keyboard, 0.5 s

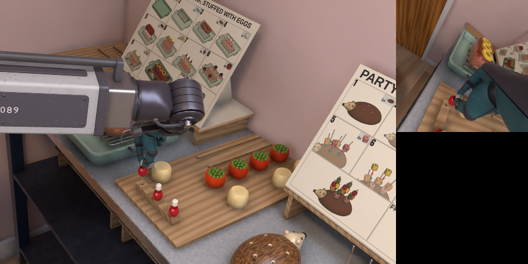R -41 635 904, 0 100 0, -49 0 87, 0, tips 16 41 121, 17 62 122, 7 32 70, -8 29 64, -17 31 56. Base. Camera 731, 6 52 85, 99 -12 0

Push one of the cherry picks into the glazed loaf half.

> a5 r42 w33 e3
